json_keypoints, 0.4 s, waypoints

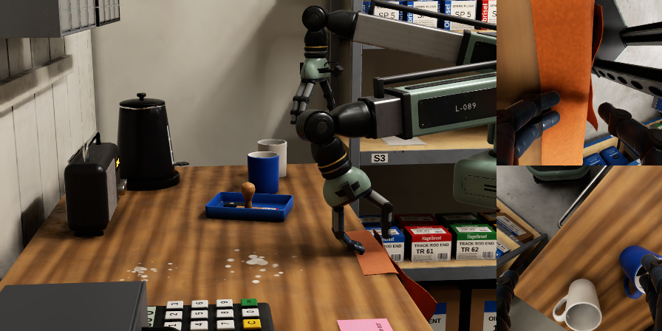R 618 125 1063, 0 0 -100, 0 100 0, 126, tips 0 -75 146, 12 74 147, -12 74 147. L 218 477 908, -32 -31 -90, -64 -63 44, 40, tips 0 29 146, 12 -28 146, -12 -28 146. Camera -524 1639 1365, 66 -72 -22, -74 -67 -1
{"right": {"points": [617.8, 125.6, 1183.1, 617.8, 52.3, 1063.2, 617.8, 198.4, 1063.0], "thumb": [0.0, -74.9, 145.6], "index": [11.5, 73.6, 146.7], "middle": [-11.5, 73.6, 146.7]}, "left": {"points": [255.4, 514.4, 1015.8, 198.4, 457.9, 921.7, 236.7, 495.9, 895.0], "thumb": [0.0, 29.0, 146.0], "index": [11.5, -28.4, 146.4], "middle": [-11.5, -28.1, 146.5]}}

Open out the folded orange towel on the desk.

{"right": {"points": [617.8, 125.5, 1183.1, 617.8, 52.4, 1063.2, 617.8, 198.5, 1063.1]}, "left": {"points": [235.3, 495.0, 1012.8, 176.0, 436.2, 921.3, 215.1, 475.2, 892.1], "thumb": [0.0, 29.2, 146.2], "index": [11.5, -30.2, 146.5], "middle": [-11.5, -31.2, 147.5]}}
